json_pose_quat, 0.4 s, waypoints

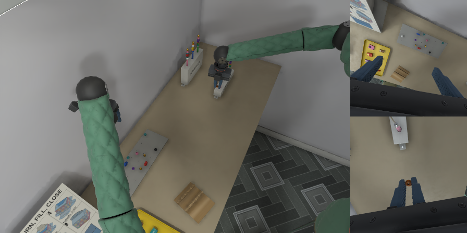R 610 -734 176, 0 0 -100, -100 4 0, 14. L 888 -150 421, 0 0 -100, 0 -100 0, 110. Base. Camera 501 206 1123, 22 -56 -80, -94 -33 -2
{"right": {"position": [0.610, -0.734, 0.176], "rotation": [0.000, -0.694, 0.720, -0.001], "gripper": 0.014}, "left": {"position": [0.888, -0.150, 0.421], "rotation": [0.001, -1.000, 0.000, 0.001], "gripper": 0.110}, "base": [0.000, 0.000, 0.000]}

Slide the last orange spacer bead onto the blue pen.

{"right": {"position": [0.572, -0.846, 0.192], "rotation": [0.002, -0.670, 0.742, -0.003], "gripper": 0.011}}
